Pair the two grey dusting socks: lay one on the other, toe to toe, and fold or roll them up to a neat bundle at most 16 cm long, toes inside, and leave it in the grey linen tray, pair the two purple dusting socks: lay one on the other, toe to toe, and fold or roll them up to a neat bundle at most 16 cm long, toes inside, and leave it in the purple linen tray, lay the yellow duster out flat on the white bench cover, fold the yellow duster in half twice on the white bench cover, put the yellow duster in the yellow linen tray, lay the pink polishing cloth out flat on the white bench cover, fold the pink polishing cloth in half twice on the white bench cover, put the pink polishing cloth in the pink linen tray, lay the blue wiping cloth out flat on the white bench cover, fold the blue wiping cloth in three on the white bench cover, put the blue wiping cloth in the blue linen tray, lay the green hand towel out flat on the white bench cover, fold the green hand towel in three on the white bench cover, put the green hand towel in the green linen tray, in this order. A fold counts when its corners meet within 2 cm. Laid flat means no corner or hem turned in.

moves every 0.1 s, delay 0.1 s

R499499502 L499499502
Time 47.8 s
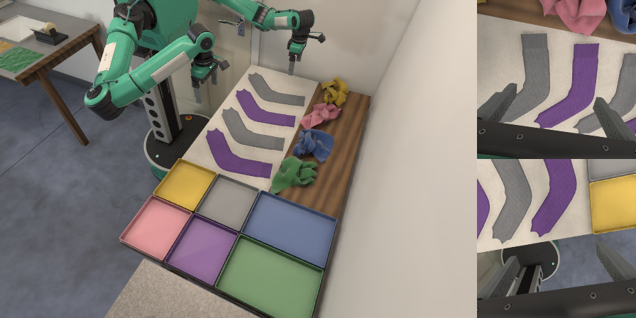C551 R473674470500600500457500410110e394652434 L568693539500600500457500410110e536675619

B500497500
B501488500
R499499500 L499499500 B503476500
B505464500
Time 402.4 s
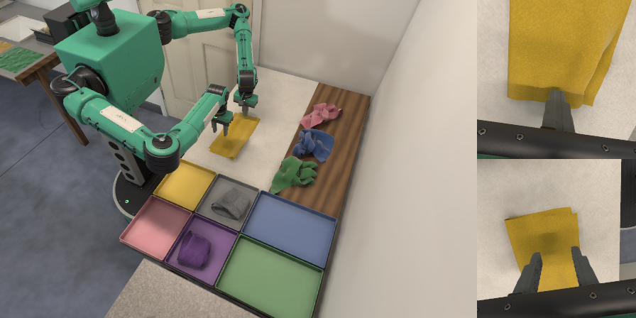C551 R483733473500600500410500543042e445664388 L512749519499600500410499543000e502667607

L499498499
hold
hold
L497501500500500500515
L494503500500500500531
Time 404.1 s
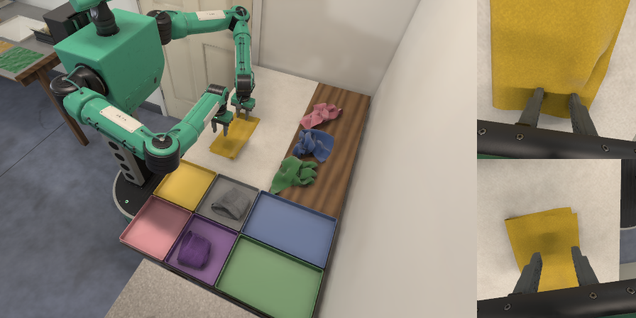C551 R483733473500600500410500543042e445664388 L508754519498600501409498542032e502670607

L495502502501500501490
L494502502501500501490
L494502502501500501495
L493502502e501499499
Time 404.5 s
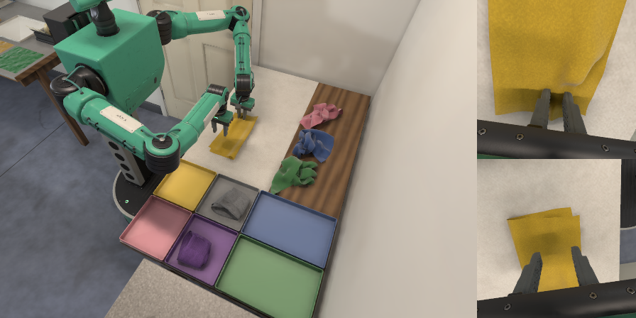C551 R483733473500600500410500543042e445664388 L507754520498600501410497542018e502670607

L494502502500500501496e501498499
L494502502
L495502502501500501497
L495502502501500501500
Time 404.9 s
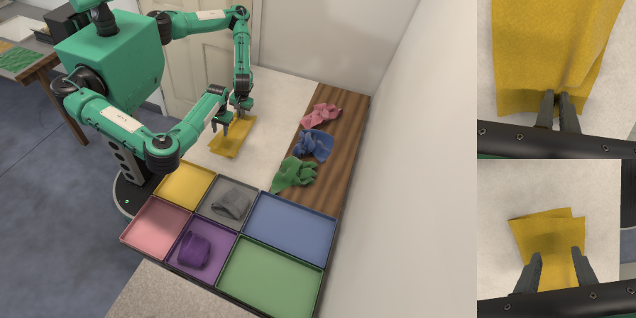C551 R483733473500600500410500543042e445664388 L506754520497600501410497543009e502669607

L495502502500500501495
hold
hold
hold
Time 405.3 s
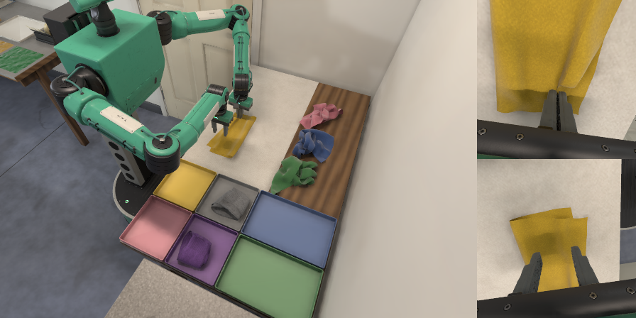C551 R483733473500600500410500543042e445664388 L505754521496600501410496543002e502669608

hold
L499499500
L501496500
L503493498500500499500
L505490497
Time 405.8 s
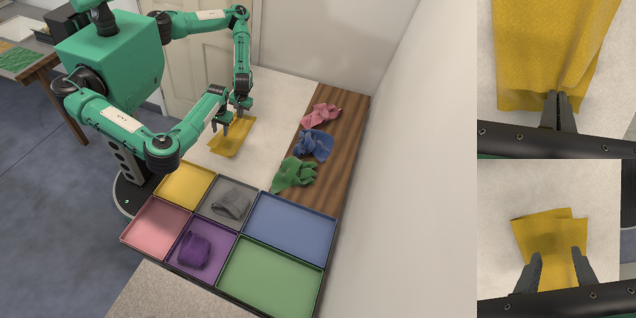C551 R483733473500600500410500543042e445664388 L506753521496600501410496543002e502668608

L505487497500500498500
L506486497499500498500
L506487498
L505488498
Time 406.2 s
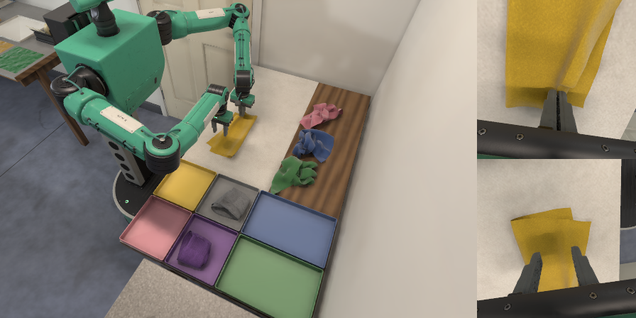C551 R483733473500600500410500543042e445664388 L508748520498600500410498543002e502666608

L504490498500500499500
L503492498
hold
hold
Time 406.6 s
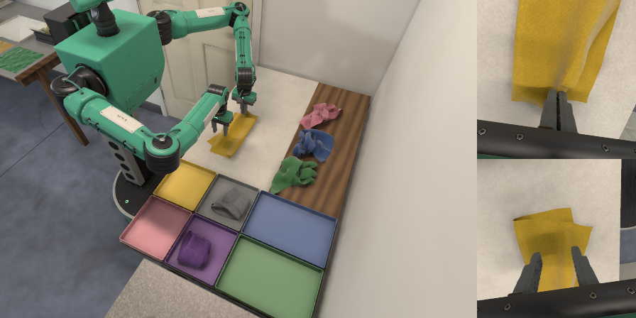C551 R483733473500600500410500543042e445664388 L510745519499600500410499543002e502665608

hold
L499500500502500505500
L499501499505500510500
L499501499507500514500
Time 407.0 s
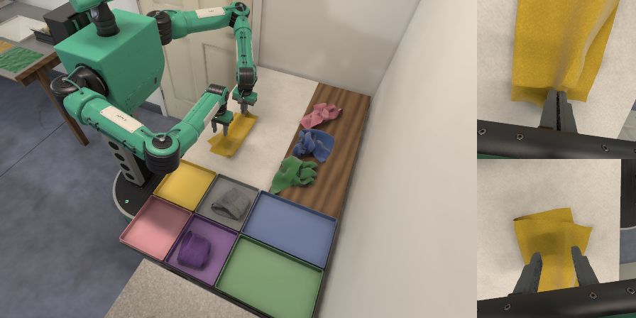C551 R483733473500600500410500543042e445664388 L510746519495600502410494543002e502665608

L499502499507500515500
L498502499507500515500
R498499500 L498502499506500513500
L500503499503500505500e505501489
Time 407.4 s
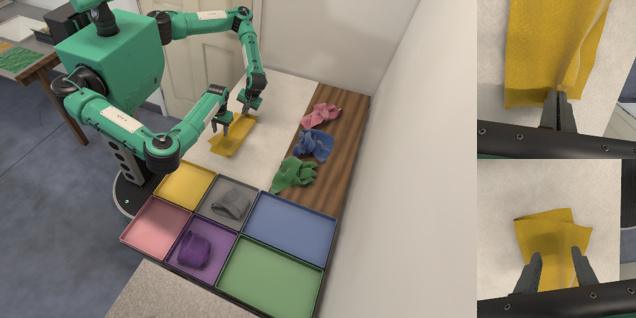C551 R483733473500600500410500543042e445664388 L510747519474596512414471541002e506667601

L502504498500500498500e502499496
L502505498498500494500e500500501
L501506498497500494500
L501507499497500493500
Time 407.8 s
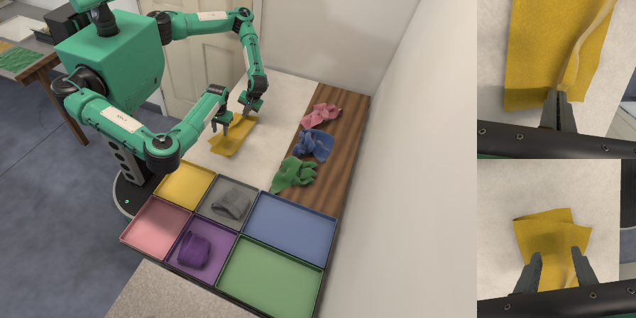C551 R483733473500600500410500543042e445664388 L511749518476596512413473541002e507667598

L500506499497500493500
L500506499496500492500
L500506499495500491500
L500509500496500491500
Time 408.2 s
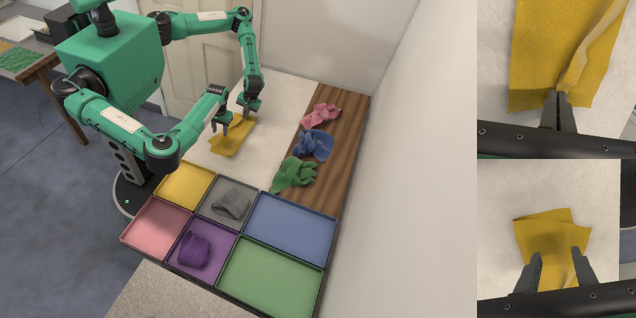C551 R483732473501600500410500543042e445664388 L512751518488599505410487542002e505668602

L500511500497500492500
L498512500497500493500
L498510501497500494500
hold
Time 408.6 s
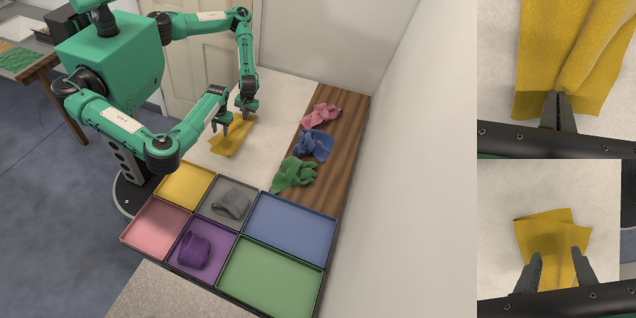C551 R483733473500600500410500543042e445665388 L512754517497600501410497543002e504669604

hold
hold
hold
L497502500500500501514
L496502501500500501510
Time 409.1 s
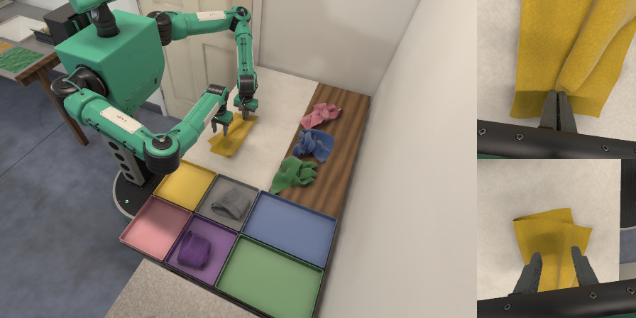C551 R483733473500600500410500543042e445664388 L512754517499600500410499543002e503669605

L496502502
L496502501500500500506
L495502501
L494502502501500500507
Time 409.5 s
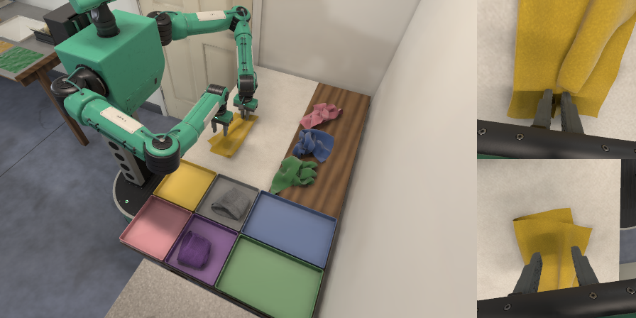C551 R483733473500600500410500543042e445664388 L511754518499600500410499543017e503669605

L494502502
L495502502500500500506
L495502502
L494501502500500500506
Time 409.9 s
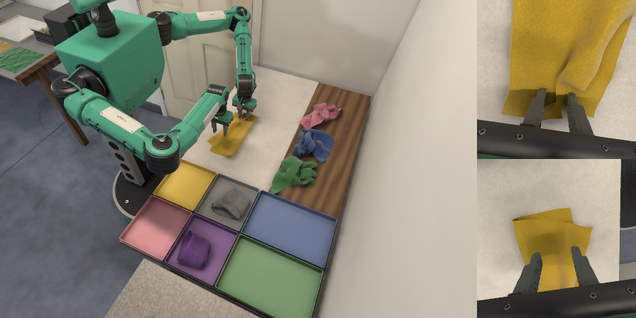C551 R483733473500600500410500543042e445664388 L510754518499600500410499543030e503669606

L494501502
L495502502500500500506
L495502502
hold
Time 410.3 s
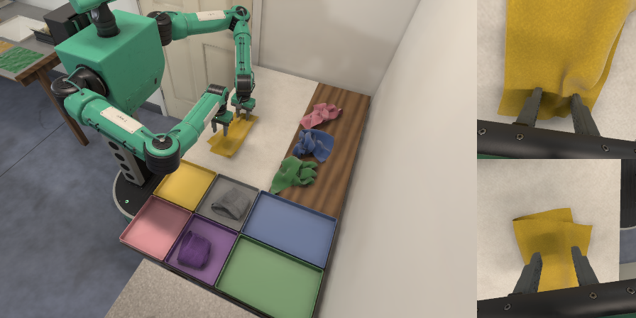C551 R483733473500600500410500543042e445664388 L509754519499600500410499543041e502669607

L496501501
hold
hold
hold
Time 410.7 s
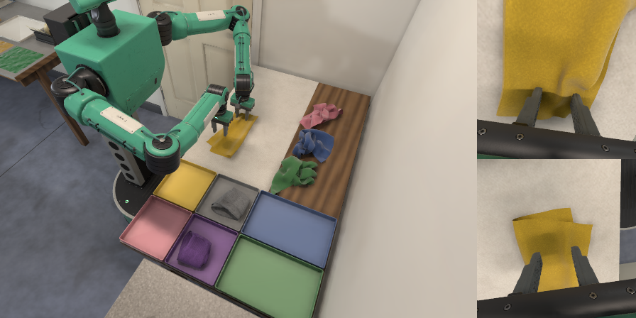C551 R483733473500600500410500543042e445664388 L508754519499600500410499543041e502669607

L501501499500500499490
L504501498499500498490
L506501497499500498490
L507501497500500498490
L508501496500500498490e503498494
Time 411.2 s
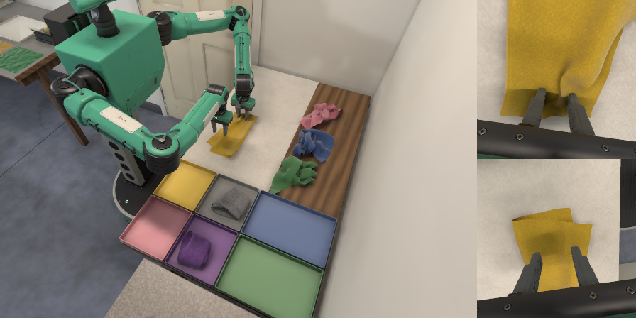C551 R483732473501600500410500543042e445664388 L509754519500600499410501543032e502669607

L508501496499500498490e503498494
L507502496499500499490
R498500499500500500503 L506500497499500499490
R497502498 L504496498500500498497
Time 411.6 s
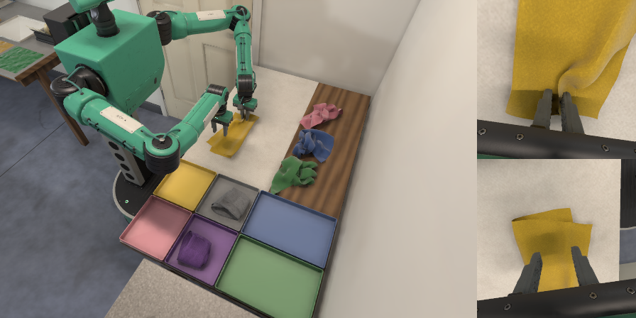C551 R483733473500600500410500543042e445665388 L512754517501600499410502543013e503669605

R495507497500500500495 L500491500
R492510496 L495484503500500499504
R490512495500500499500 L492481506500500500510
R488515494 L489483509
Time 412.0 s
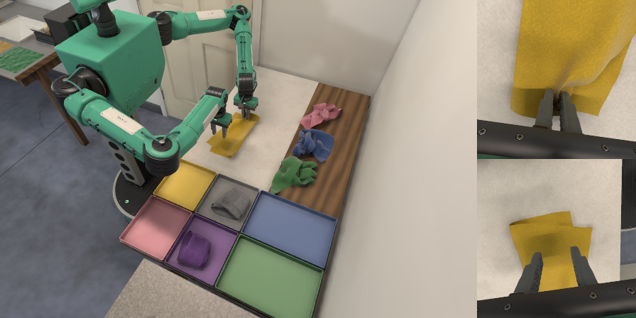C551 R481735472500600500410500543040e444666387 L513751518503600499410503543013e503667606

R488518493499500499500 L485487512500500500506
R488518493 L481493515
R488518494500500499500 L480498516500500500505
R489517494500500499503 L482504515
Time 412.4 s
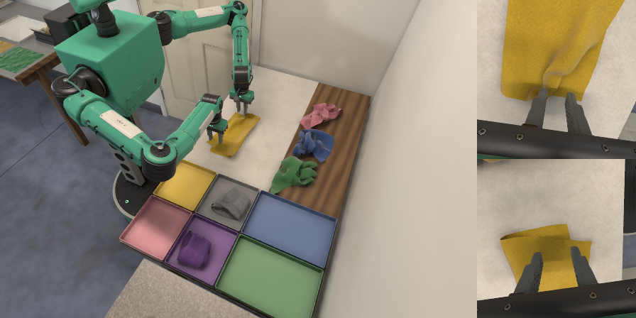C551 R477742469502600499410502543040e442669385 L507746522503600499410503543026e499665613

R491515494499500499497 L484507511500500500506
R493513495499500499500 L489510508
R494510497500500499500 L492510505
R495505499 L496506503
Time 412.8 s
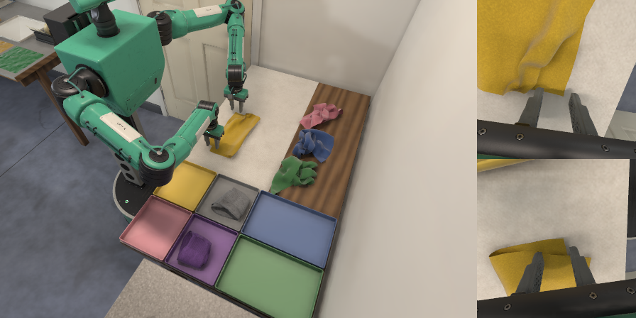C551 R473750467503600499410503543037e440674383 L501749528503600498410503543037e496667617

hold
R499499500
hold
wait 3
R499504498 L499504499
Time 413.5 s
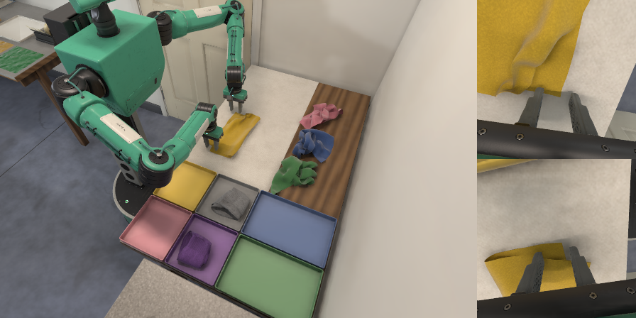C551 R473751467503600499410504543037e439674383 L500751528503600498410503543037e495667618

R499508497 L500508500e503501495
R499511497501500501500 L499510500501500501500
R499510498 L499508499
R498506499 L499505499
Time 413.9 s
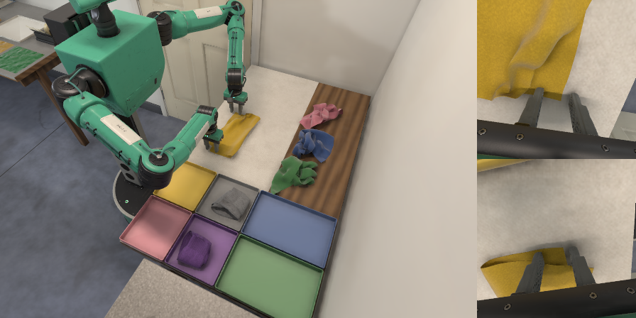C551 R473755466502600500410502543037e439676382 L500754528502600499410502543037e497668616

L499502500
L499501500
hold
R499501499500500500494 L499501500500500500494
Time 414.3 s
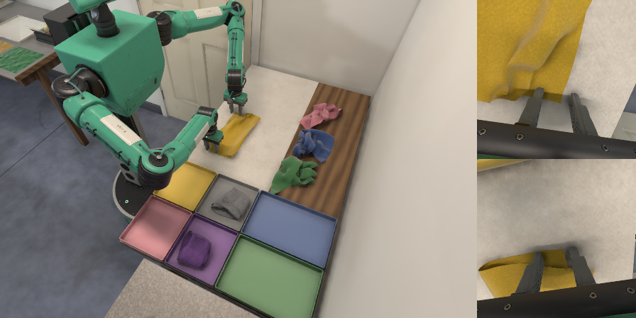C551 R473755466503600500410503543037e439677382 L500755528502600499410502543037e497668616

R500501499 L500501499
R502502498500500500493 L501501498500500500491
R503502498 L502501498
R503502498500500500493 L502501498500500500493
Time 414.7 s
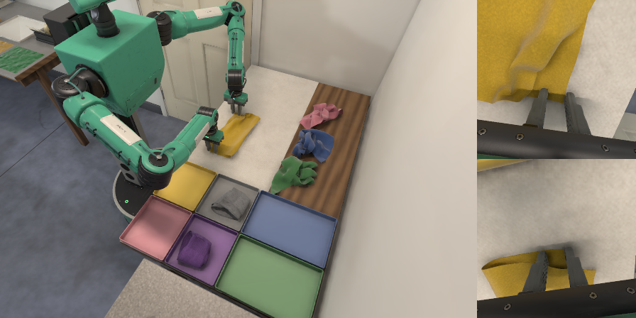C551 R473755465503600499410503543025e439676382 L501755528502600499410503543025e497668616

R503502497500500499500 L502501498
R503502497499500499494 L502501498500500499493
R503502497 L503501498
R503502498500500499497 L503501498499500499495
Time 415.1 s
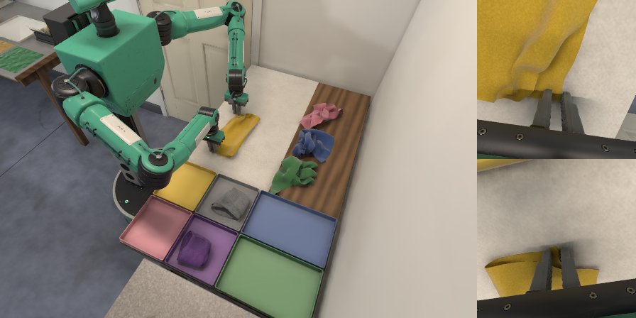C551 R474755465504600499410504542013e439676382 L502755528503600499410503543014e497668616

R503502498500500498500 L503501498499500498500
R503502498499500498497 L502501498499500498497
R503502498 L502501498
R502502498499500499503 L502501498500499499504
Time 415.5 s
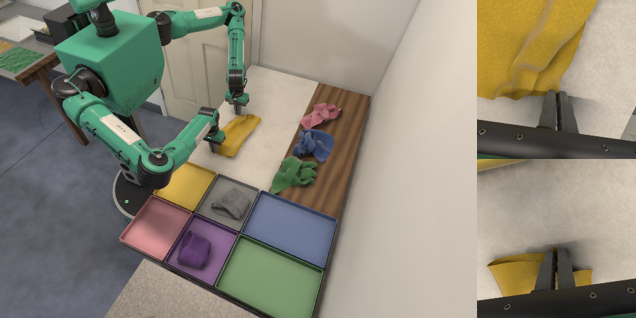C551 R476755464505600498410506542005e439676382 L503755527505600497410505543004e497668616

R501502498
R501502498500501499500 L500501499500500499497
hold
R500502499500500499495
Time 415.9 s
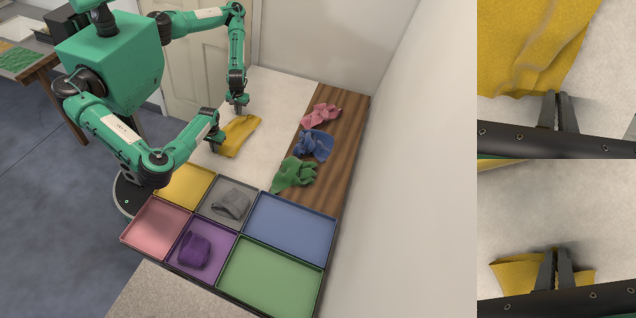C551 R476755464506600498410507543005e439676382 L504755527506600497410506543002e497668615

hold
hold
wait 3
R502498498500500501500 L501497498
R504494497 L503493498500500501500
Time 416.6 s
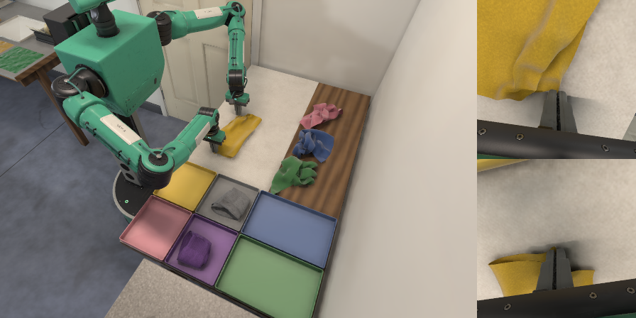C551 R476755464507600498410507542002e439676382 L504755527506600497410506543002e497668615

R505489497501500502500 L505488497501500502500
R505486497501500502500 L506485497501500503500
R506483496502500503500 L507482496502500503500
R507481496502500503500 L508481495502500503500
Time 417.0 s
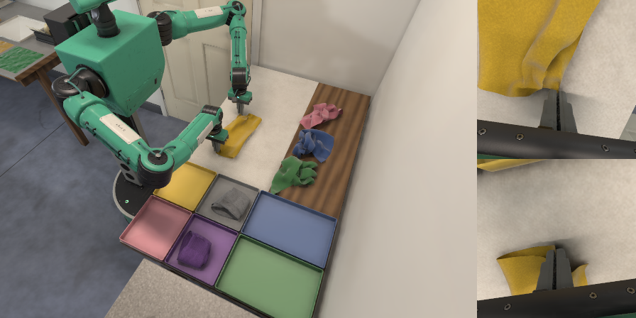C551 R479750463504600499410504542002e439674382 L507750525503600498410503543002e498667615

R509478495 L510479494
R510478493500500502500e502485499 L511478493501500501500
R512475492e501483498 L512476492e506489492
R512473491e500484498 L513475490
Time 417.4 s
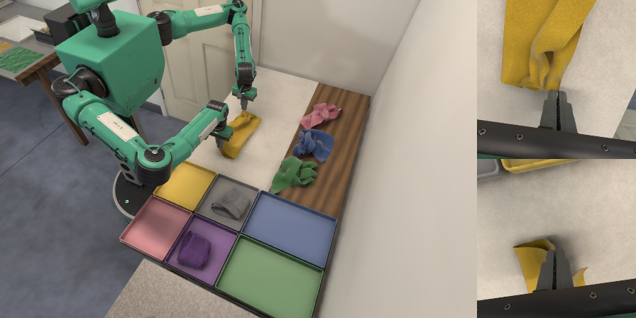C551 R484740460500600500409500542002e439667381 L512740523500600500410500543002e500663612

R513472489e499485497 L515473489
R514473489e499486497 L514473489
R515471489 L515471488
R516470488 L515470486
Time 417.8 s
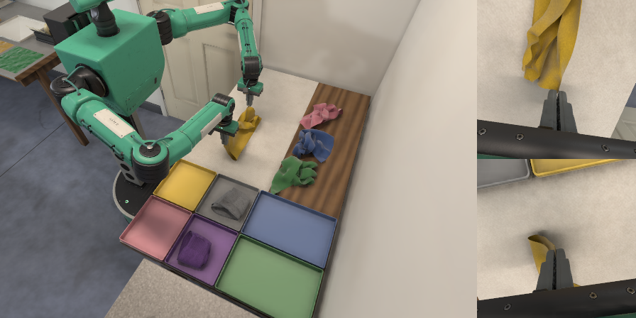C551 R489730456500600500409500542002e439662380 L518730519500600500410500543002e502659609

R516470487 L516471485
R516470486 L517471484500500500500
R516471486 L518470484
R517472485 L518470485
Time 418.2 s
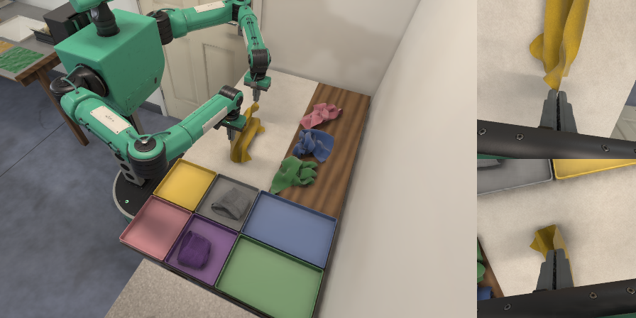C551 R498717450500600500409500542002e438654379 L526717512499600500410499543002e506654602

R519472485 L518470486
R519473486 L518472487e507487483
R519473487 L518472487
R518474487 L518473487
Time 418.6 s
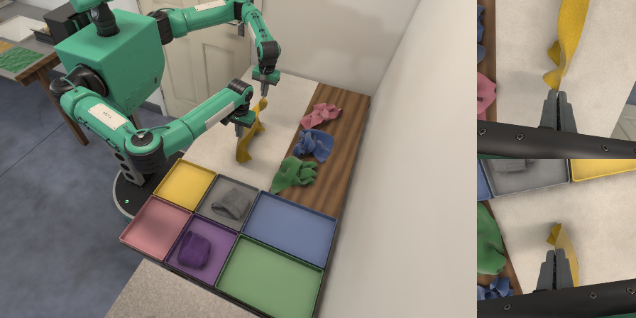C551 R505707445500600500409500543002e439650379 L533707507499600500410499543002e508651597

R517476488 L518475487
R517477489 L518476488
R516477490 L516477488
R514478490 L514479489
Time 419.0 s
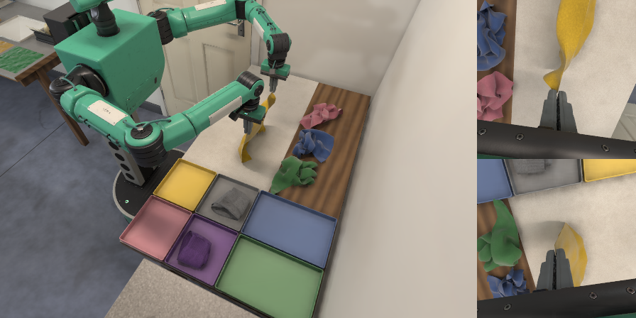C551 R513697441500600500409500542002e440645382 L541696502499600500410499543002e510646590

R512480491 L513481491
R511483492 L512482492
R509485492 L511484492e502491486
R508487493 L509486492
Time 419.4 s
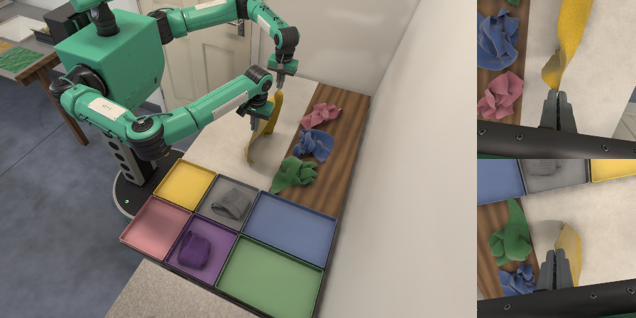C551 R519689437500600500409500543002e442641385 L548688498499600500410499543002e512642583

R507489495 L507488494
R505491496 L504491495
R502495497 L502495498
hold
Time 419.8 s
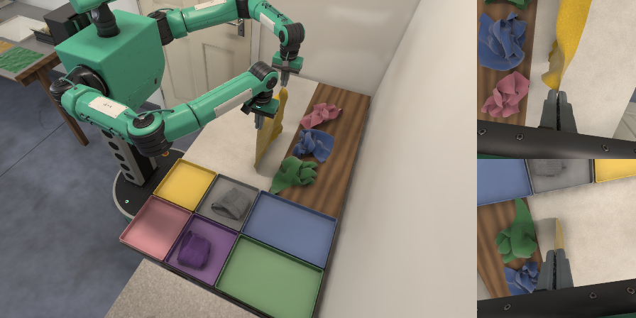C551 R522685435500600500409500542002e442640386 L550685496500600500410499543002e512640580

hold
R499499500
hold
hold
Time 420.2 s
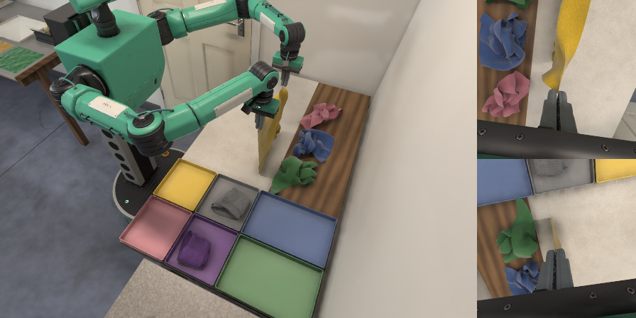C551 R522685435500600500409500542002e442640386 L551685496500600500410500543002e512640580

hold
hold
hold
hold
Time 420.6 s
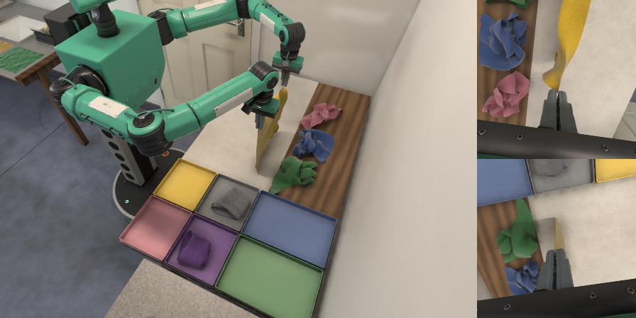C551 R522685435500600500409500542002e443640386 L551685496500600500410500543002e512640580

hold
hold
hold
hold
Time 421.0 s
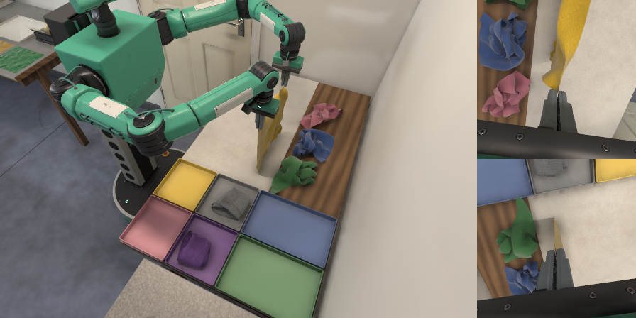C551 R522685435500600500409500542002e443640386 L551685496500600500410500543002e512640580

hold
hold
hold
hold
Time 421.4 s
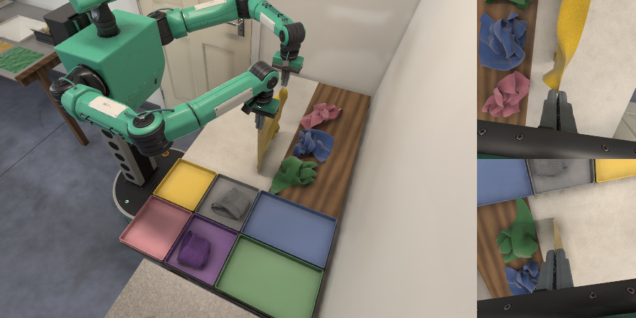C551 R522685435500600500409500542002e443640386 L551685496500600500410500543002e512640580

hold
hold
hold
hold
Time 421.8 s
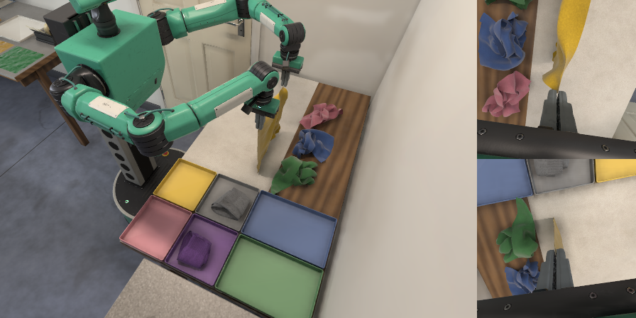C551 R522685435500600500409500542002e443640386 L551685496500600500410500543002e512640580

hold
hold
hold
R495502501 L495502501
R492505502 L492505503
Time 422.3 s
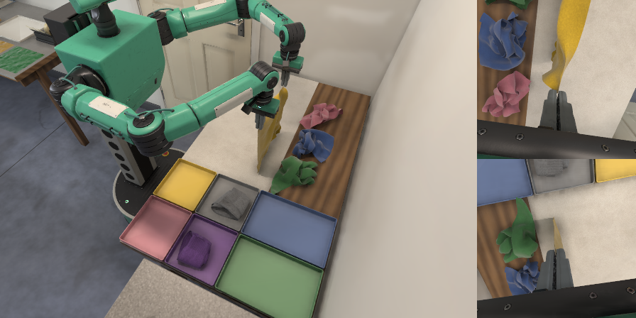C551 R522685435500600500409500543002e442640386 L551685496500600500410500543002e512641581

R489508503 L490507504
R488509504 L488508505
R486511506501500500500 L486510505
R485512506 L485512506
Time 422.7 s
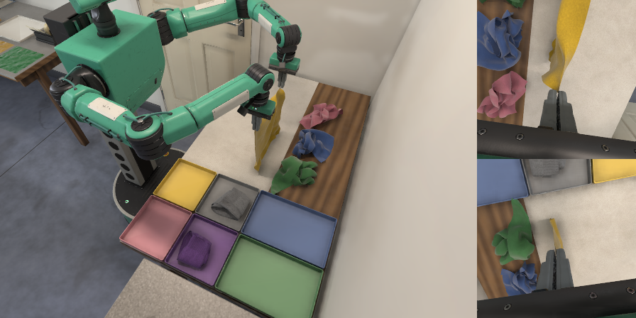C551 R519688436500600500409500542002e441641384 L547688497500600500410500543002e512642583

R483513507e495504493 L484513507
R481515508 L482515508
R480516508 L480516509
R479518509 L478517509
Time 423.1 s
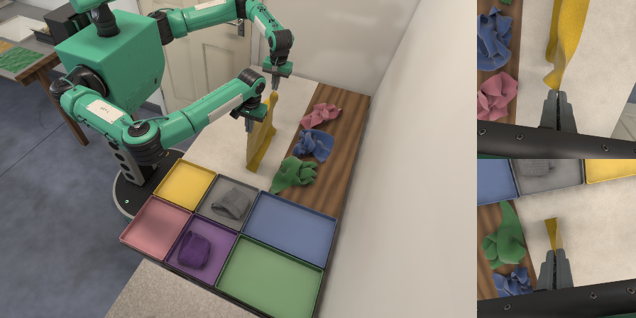C551 R511695440500600501409500543002e438644380 L540695501500600500410500543002e510646590

R478518510 L477517509
R476519511 L477518509e496506512
R475519511 L476519510e495505514
R475519512 L474518511
